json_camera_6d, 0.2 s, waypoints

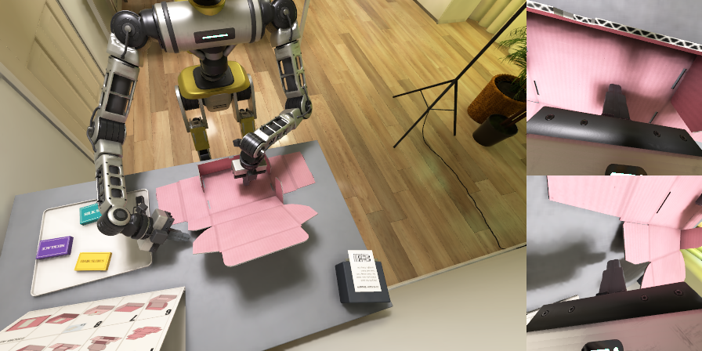R -247 195 746, 65 38 66, 51 -86 -1, 0. L -64 23 881, -15 55 82, 94 -19 30, 0. Base. Camera 801, 6 -48 -87
{"right": {"position": [-0.247, 0.195, 0.746], "rotation": [-0.565, -0.339, 0.752, 0.507, -0.862, -0.008], "gripper": 0.000}, "left": {"position": [-0.064, 0.023, 0.881], "rotation": [-0.319, -0.816, 0.482, 0.935, -0.188, 0.301], "gripper": 0.000}, "base": [0.000, 0.000, 0.000]}

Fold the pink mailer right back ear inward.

{"right": {"position": [-0.233, 0.187, 0.755], "rotation": [-0.514, -0.402, 0.758, 0.502, -0.857, -0.115], "gripper": 0.000}, "left": {"position": [-0.063, 0.027, 0.887], "rotation": [-0.319, -0.813, 0.488, 0.936, -0.190, 0.295], "gripper": 0.000}, "base": [0.000, 0.000, 0.000]}
